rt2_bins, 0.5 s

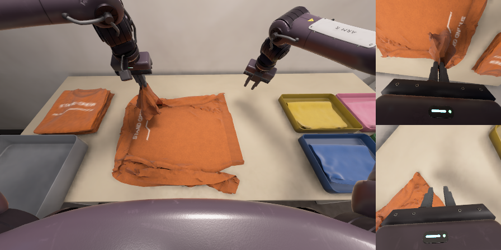R 657 -311 163, 26 0 -96, -48 -87 -13, 26. L 548 160 264, 26 0 -97, -6 100 -2, 3. Base. Head 0 55. Camera 127 -14 591, 57 1 -82, 0 -100 -1

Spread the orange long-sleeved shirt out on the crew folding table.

0 128 128 128 128 128 128 195 149 123 144 126 119 133 255 128 128 128 128 128
